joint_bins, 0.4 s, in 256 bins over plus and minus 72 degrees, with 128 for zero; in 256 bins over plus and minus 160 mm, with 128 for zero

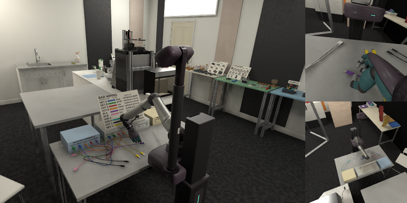R joints 12 69 30 69 151 -96 51, 487 -20 30, -15 -45 -88, -95 32 0, 12, tips 17 28 106, 18 66 108, 6 44 74, -10 40 66, -21 39 59. Torso joints 704. Base. Camera -656 796 901, 73 -59 -34, -62 -78 4

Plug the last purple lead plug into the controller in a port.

130 132 126 129 125 133 126 32 128 128 128 128 128 128 128 128 128 128 128 128 128 128 128 128 128 128 128
